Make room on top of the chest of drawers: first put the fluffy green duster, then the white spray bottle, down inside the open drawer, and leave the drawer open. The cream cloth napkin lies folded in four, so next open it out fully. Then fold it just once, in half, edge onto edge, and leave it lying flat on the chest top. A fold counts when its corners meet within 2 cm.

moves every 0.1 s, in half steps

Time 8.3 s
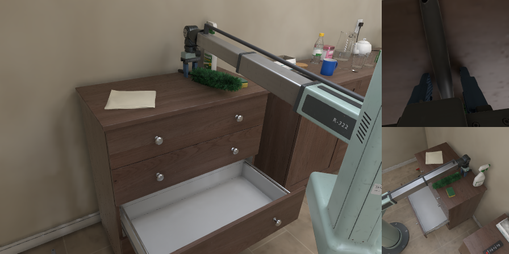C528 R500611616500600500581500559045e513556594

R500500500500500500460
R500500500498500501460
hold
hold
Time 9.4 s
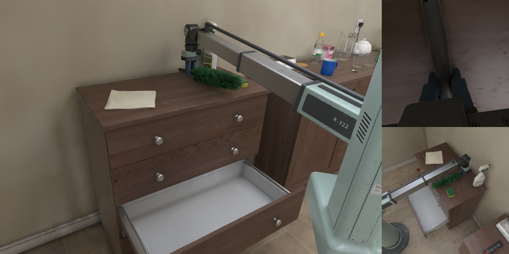C528 R500608615500600500581501559022e513554594

R513454481500502500500
R521448470500504500500
R531448458499506498500
R541454447499508498500
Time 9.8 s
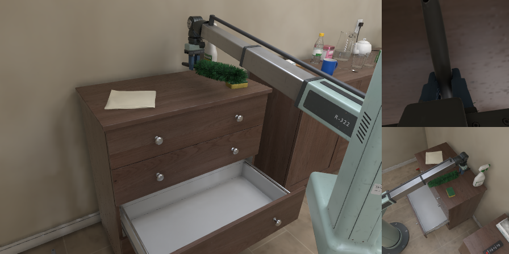C528 R505598608500600500583500556022e517545588

R549460436500512500500
R559474425500516500500
R565488418500518500500
R569498413500518500500
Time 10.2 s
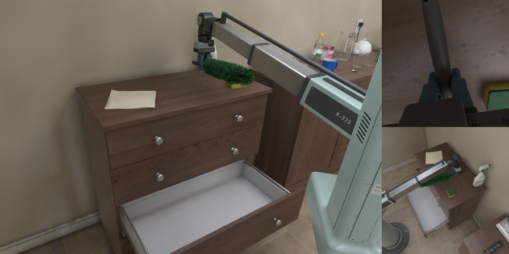C528 R518593591500600500589500546022e529541573

R572502410499520498500
R570506411499520498500
R571506408499520498500
R574506409500520500500
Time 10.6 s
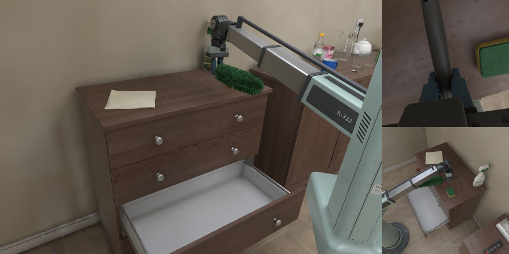C528 R533594572500600500595500533022e543542553

R572504410500520500500
R571504413500520500500
R572504410497520499500
R574504409497520499500
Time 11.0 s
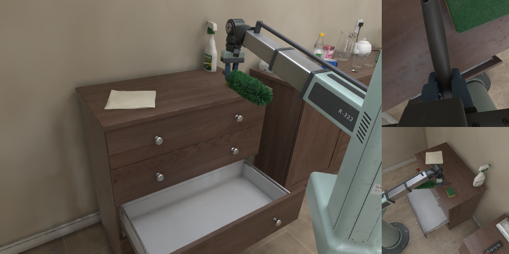C528 R548595553500600500598500518022e558543534

R574506409499522498500
R571510413500522500500
R567516419500522500500
R564528429500522500500
